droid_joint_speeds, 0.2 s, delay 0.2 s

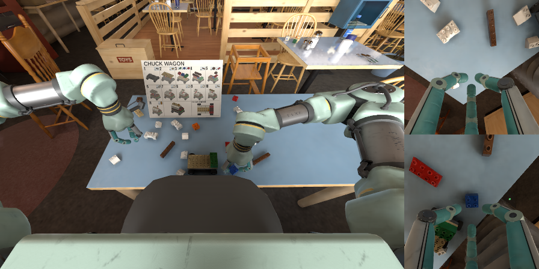R joints 89 35 -104 134 -130 96 68, 339 -127 786, 0 0 -100, -100 -6 0, 45, tips 0 -31 147, 27 16 147, -26 16 147. L joints 98 58 -98 120 -120 105 -74, 420 280 861, 0 0 -100, -23 -97 0, 16, tips 0 16 146, 14 -8 146, -13 -8 147. Torso joints 263. Base. Head 0 52. Camera 101 1 1292, 62 0 -79, 0 -100 0

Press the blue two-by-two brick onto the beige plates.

[0.00, 0.01, 0.00, 0.00, -0.01, 0.00, -0.01, 0.68, 0.000, 0.000, 0.000, 0.000, 0.000, 0.000, 0.000, 0.000, 0.000, 0.00, 0.00, 0.00, 0.00, 0.00, 0.00, 0.00, 0.89, 0.000, 0.000, 0.000, 0.000, 0.000, 0.000, 0.000, 0.000, 0.000, 0.000, 0.000, 0.000, 0.00, 0.00, 0.00]
